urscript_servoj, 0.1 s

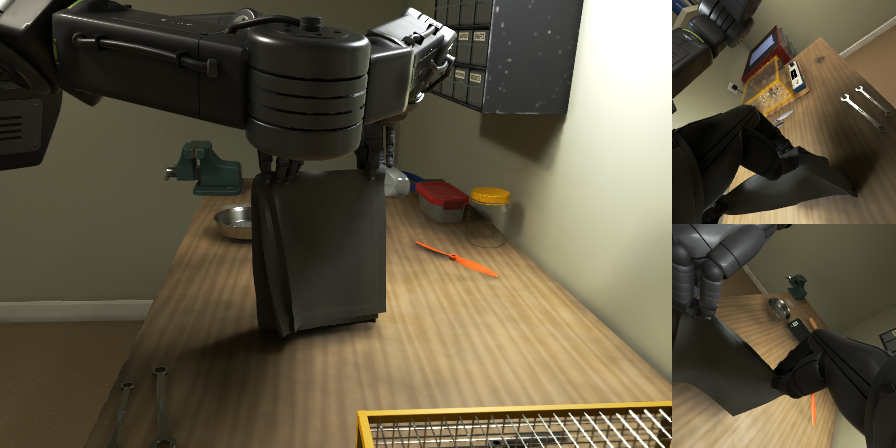R joints 44 80 -39 104 110 -69 -45, 455 -341 243, 0 2 -100, 46 89 2, 0, tips 12 29 105, 17 41 105, 3 42 105, -11 38 102, -24 40 92. L joints 87 -16 -88 76 -74 59 149, 326 -277 244, -1 -1 -100, 47 89 -1, 0, tips 12 -24 104, 17 -37 103, 3 -37 105, -11 -39 102, -23 -40 92. Torso joints 823. Camera -202 -826 426, 74 60 -31, 64 -77 3
servoj([0.7689, 1.3930, -0.6820, 1.8217, 1.9228, -1.2047, -0.7825]) # right
rq_move(255) # right
set_thumb([0.012, 0.029, 0.105]) # right
set_index([0.017, 0.041, 0.105]) # right
set_middle([0.003, 0.042, 0.105]) # right
set_ring([-0.011, 0.038, 0.102]) # right
set_little([-0.024, 0.040, 0.092]) # right
servoj([1.5261, -0.2737, -1.5353, 1.3212, -1.2991, 1.0221, 2.5929]) # left
rq_move(255) # left
set_thumb([0.012, -0.024, 0.104]) # left
set_index([0.017, -0.037, 0.103]) # left
set_middle([0.003, -0.037, 0.105]) # left
set_ring([-0.011, -0.039, 0.102]) # left
set_little([-0.023, -0.040, 0.092]) # left
set_torso([0.823])

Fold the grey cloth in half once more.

servoj([0.7686, 1.3932, -0.6817, 1.8203, 1.9234, -1.2054, -0.7839]) # right
set_thumb([0.014, 0.040, 0.101]) # right
set_index([0.017, 0.036, 0.103]) # right
set_middle([0.004, 0.040, 0.104]) # right
set_ring([-0.011, 0.039, 0.102]) # right
set_little([-0.023, 0.040, 0.092]) # right
set_thumb([0.013, -0.032, 0.102]) # left
set_index([0.017, -0.034, 0.102]) # left
set_middle([0.004, -0.036, 0.104]) # left
